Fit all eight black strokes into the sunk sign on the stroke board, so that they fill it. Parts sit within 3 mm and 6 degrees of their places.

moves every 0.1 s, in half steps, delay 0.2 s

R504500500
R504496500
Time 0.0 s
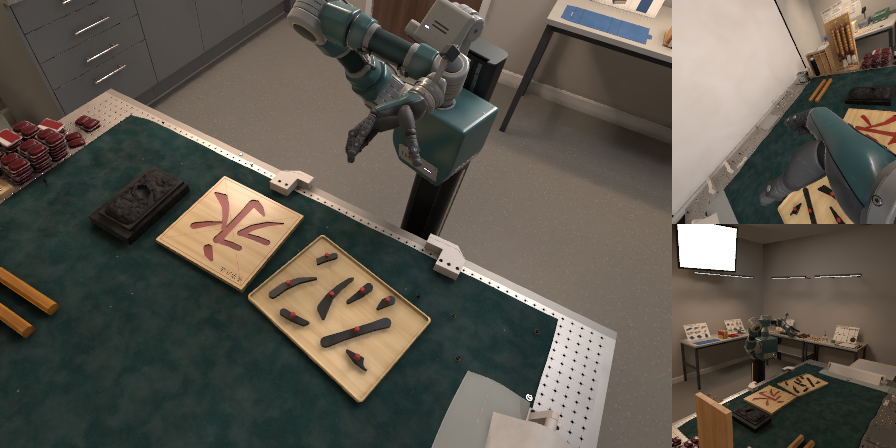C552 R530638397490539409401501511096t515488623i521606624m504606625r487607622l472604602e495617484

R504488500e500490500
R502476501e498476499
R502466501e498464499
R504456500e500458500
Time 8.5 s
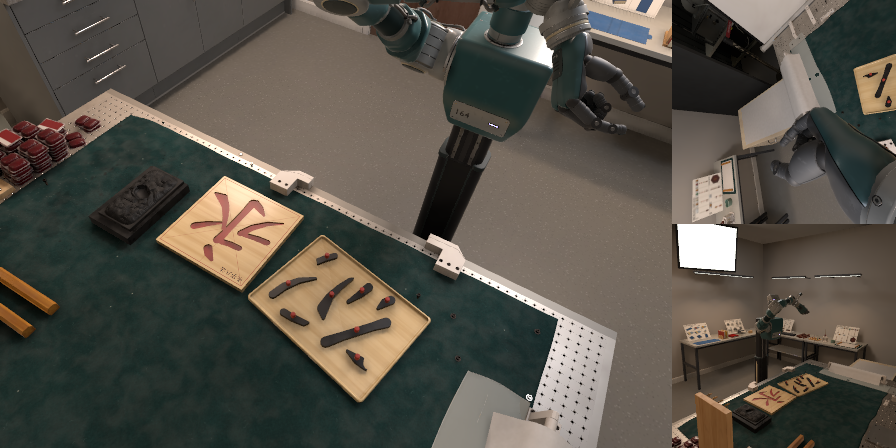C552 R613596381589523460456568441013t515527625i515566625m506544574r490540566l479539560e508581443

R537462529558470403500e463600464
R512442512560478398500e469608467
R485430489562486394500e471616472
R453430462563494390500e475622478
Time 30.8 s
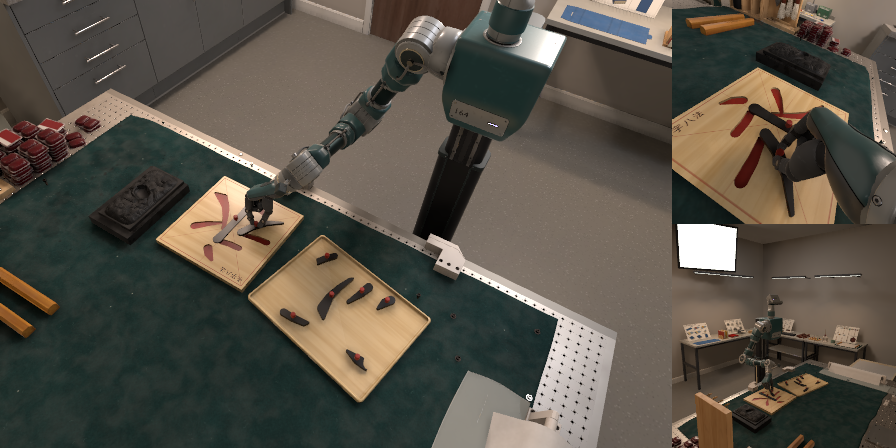C552 R459745440486593466406499535002t515534624i516557626m506545564r490542558l478541552e533709519

Rt500499500i500501500
Rt500498500i500502500
R504494502t500498500i499502500
R504490502t500495500i499507500m500500502r500500501l500499501
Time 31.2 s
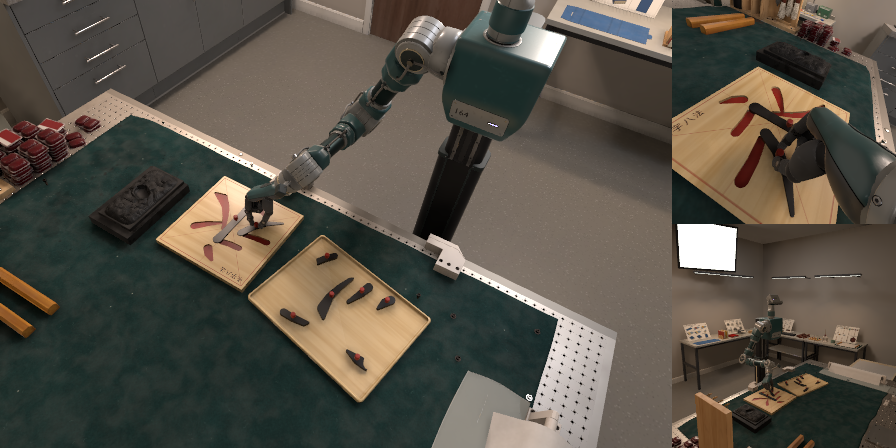C552 R459746440486593466406499535004t515533624i516558626m507545564r490542558l478541552e533710519

R503480499t500495500i499508500m500499505r500499504l500498503
R503474497t500497500m500500504r500499504l500499502
R513466495499494502500m500499506r500500504l500500502e489492510
R526464492499488502500m500499504r500501503l501500502e489488519
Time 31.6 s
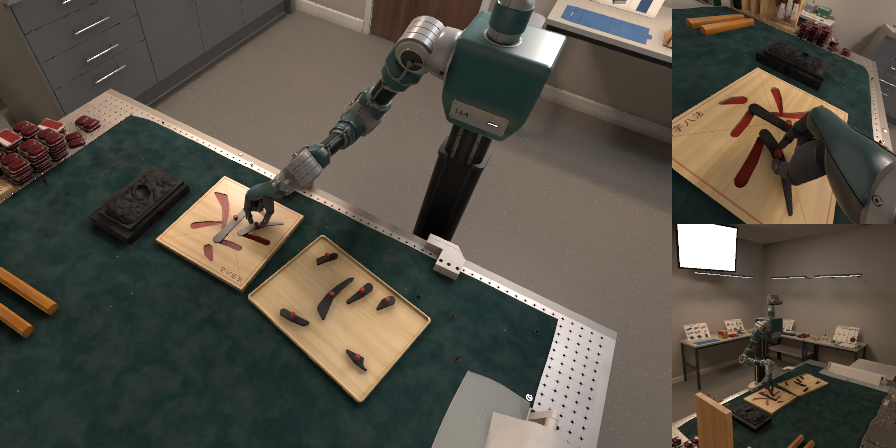C552 R460745440486593466406499535010t515529624i515562626m507545566r490541559l478541553e533709519

R547468483499476502500m500499504r500500502
R569476473500464500500i500499500r500500502l500500502
R588486464501454503500l500500502
R600492456500446504500e498476545
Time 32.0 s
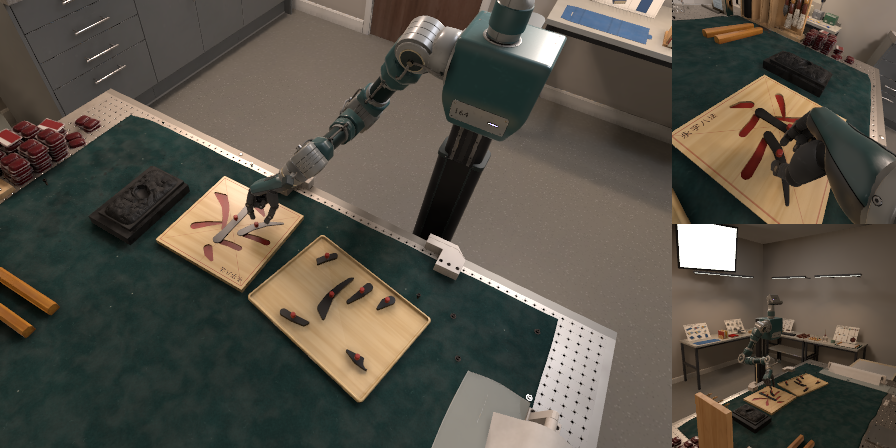C552 R464738438488593464404498526013t515527624i515567626m507543573r490541564l479540557e532708522

R607498455498442504500r500499501e490472544
R607504455499442502500l501500501e484472537
R602510457497446501500
R592514460497450501500l500499501
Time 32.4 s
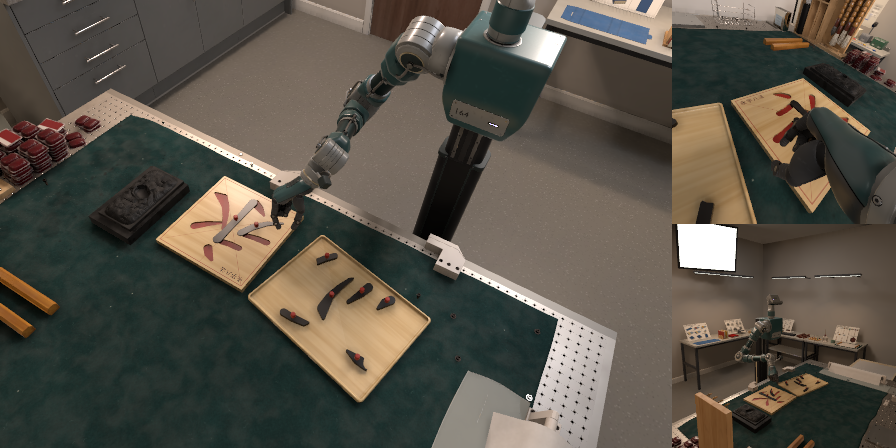C552 R484736430500593463401496491013t515527624i515566626m507543574r490541565l478540558e532704530

R575516468497458501500
R559518476499468502500
R538514484500478500500
R522508490500488500500l501500500
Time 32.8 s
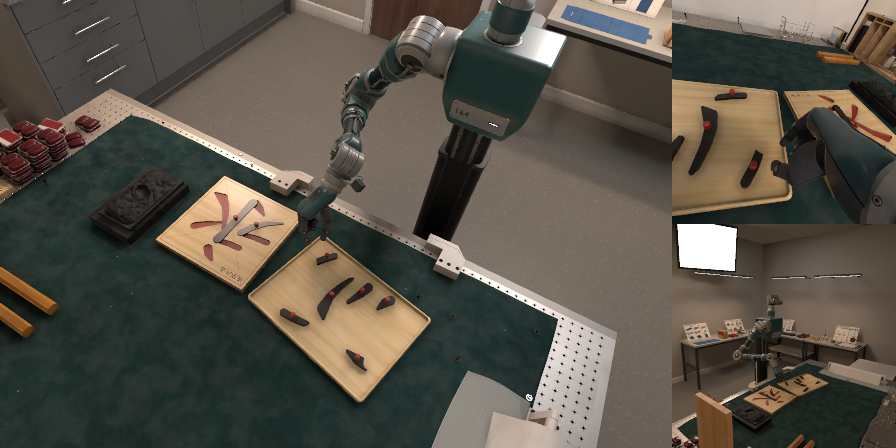C552 R503738422512592464410494457013t515527624i515566626m507543574r490540566l478539560e529700533

R509504495
hold
hold
hold
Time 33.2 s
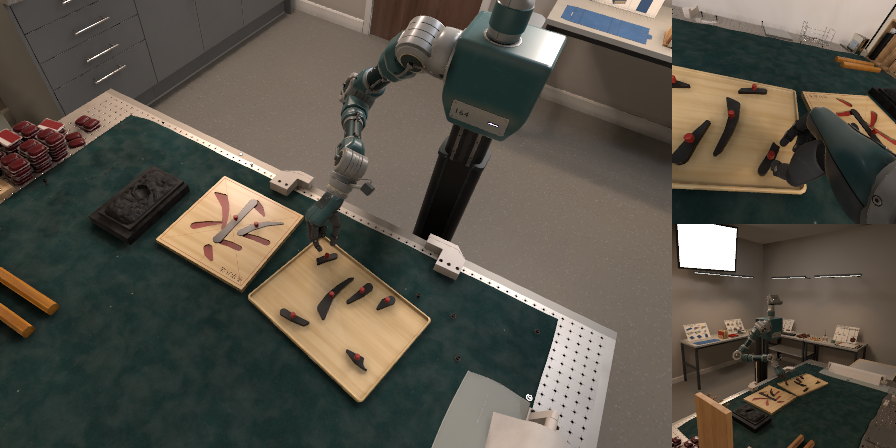C552 R508740420515592465415494448013t515527624i515566626m507543574r490540566l479539560e528700533

hold
R504510495
R505522489
R506526487
R505524489t500503500i500495500
R505518493t500505500i500493500
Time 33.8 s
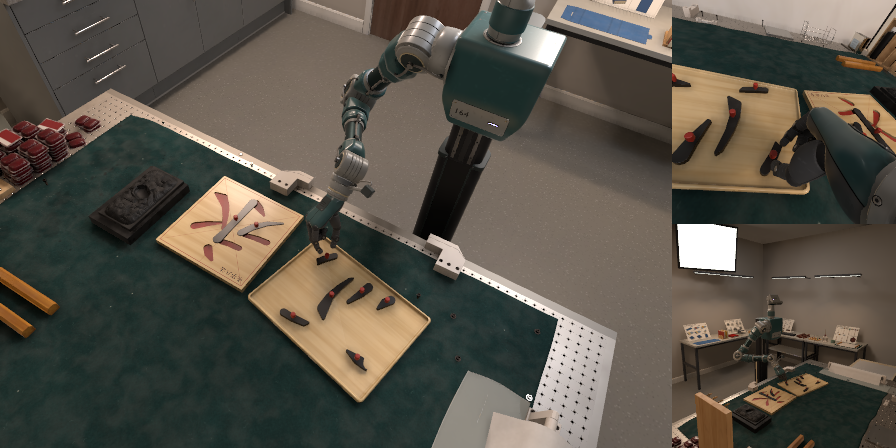C552 R508742419515592465415494448013t515527624i515566626m507543574r490540566l479539560e529701532

R503512497t500505500i501493500
R503504499t500505500i501493500e493496501
R503502499t500505500i501493500e490496502
Rt500505500i501493499e495496502
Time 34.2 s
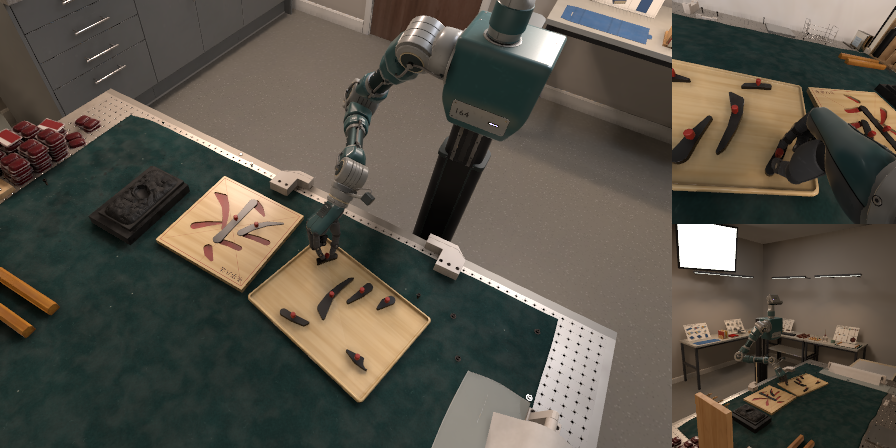C552 R509746417515592465415494448006t515531624i515560626m507543574r490540566l479539560e531703530

Rt501503499i501495498
Rt501508497i502491496m500500497r500500497l500500498
Ri501492497
Rt500509497i501491497m500500497r500500497l501500497
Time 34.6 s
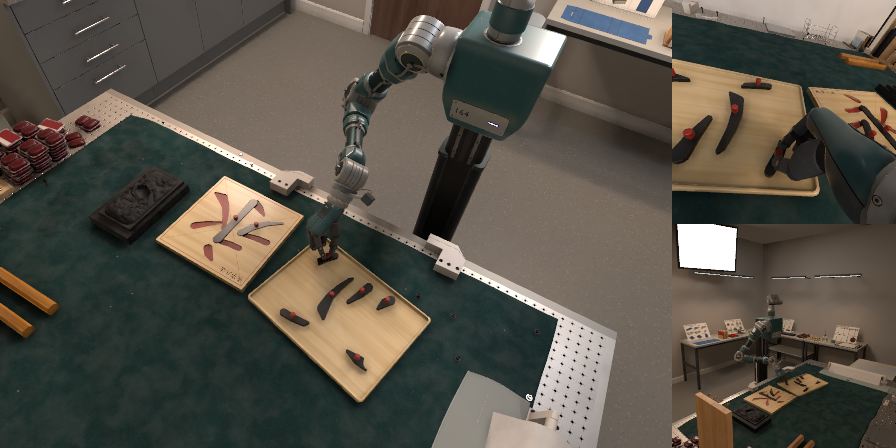C552 R509746417515592465415494448002t515533625i516556626m507543574r490540566l479539560e530702530

Rm500500497r500500497
Rt500507499i501491498m500500497l501501498
Rt501505499i501493498m500500497r500501497l500501498
R502494501r500501498
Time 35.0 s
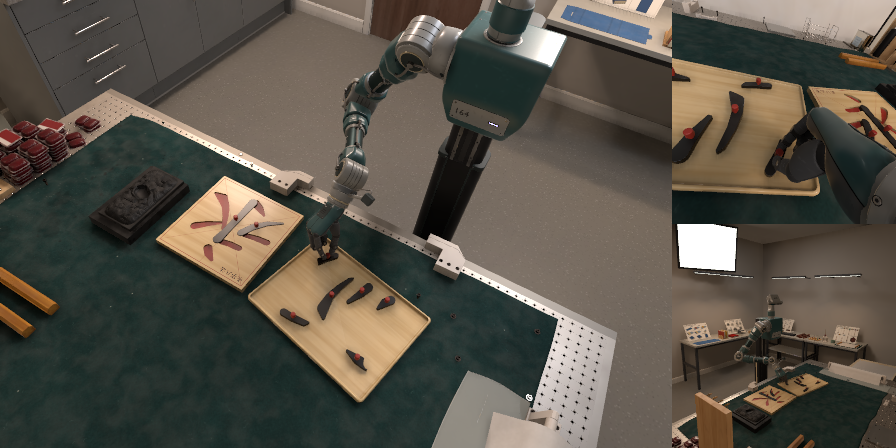C552 R509747417515592465415494448001t515534624i516556626m507543570r490540562l479539556e530702530

R502490501t501506498r500501499
R503480499i501494498
R503472499
R503466499
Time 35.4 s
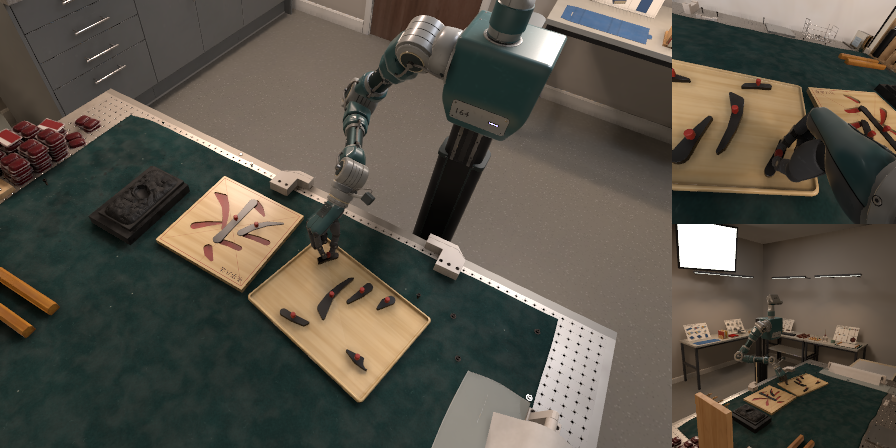C552 R509746417515592465415494448002t515533625i516556626m507544567r490541560l479540554e530702531

R502466501
R503470499
R503480499
R501488498
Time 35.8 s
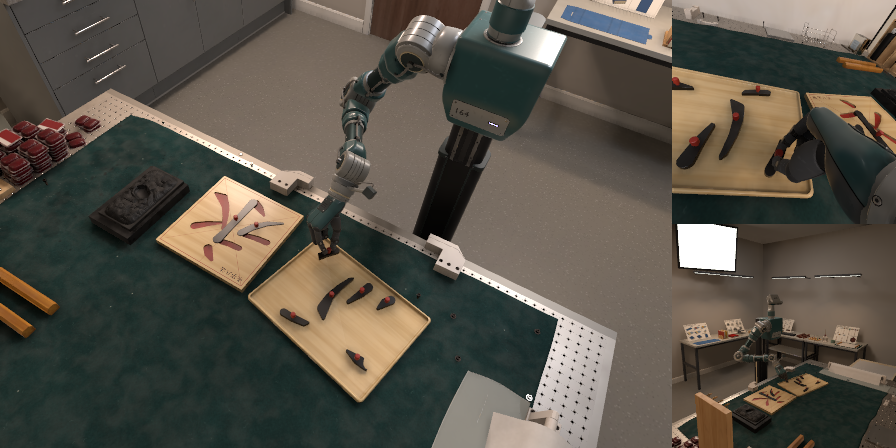C552 R509740417515592465415494448002t515533624i516556626m507544567r490541560l479540554e528702531

R500494500
Rm500500501r500500501
hold
hold
